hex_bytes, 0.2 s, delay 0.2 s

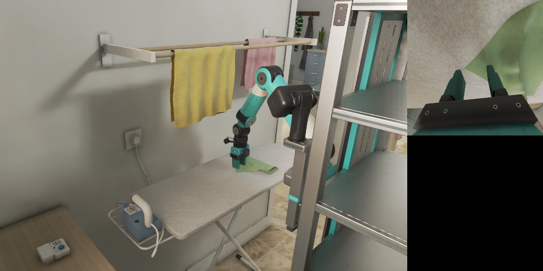R 192 708 1378, 0 100 0, 66 0 75, 45. Camera 1627, 1 37 93, 100 -2 0

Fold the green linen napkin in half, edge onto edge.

7FA7F78387FE7FB81684D
